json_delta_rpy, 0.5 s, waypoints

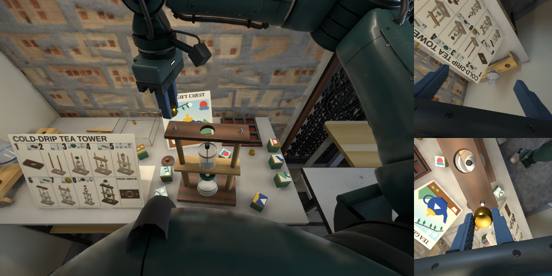R 416 -15 424, 1 0 -100, -88 48 -1, 29. L 385 398 415, 43 19 -88, -42 91 -1, 107. Base. Head -15 48. Camera 105 -20 653, 65 -17 -74, -26 -97 0

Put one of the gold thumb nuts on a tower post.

{"right": {"position": {"x": -1.4, "y": -3.0, "z": -19.7}, "rotation": {"roll": -0.4, "pitch": 0.6, "yaw": 0.0}, "grip": 0.16}, "left": {"position": {"x": -0.1, "y": 0.0, "z": -0.2}}, "base": {"forward": 0.1, "left": 0.2, "turn_left": 0.0}, "head": {"pan": -0.1, "tilt": -0.1}}
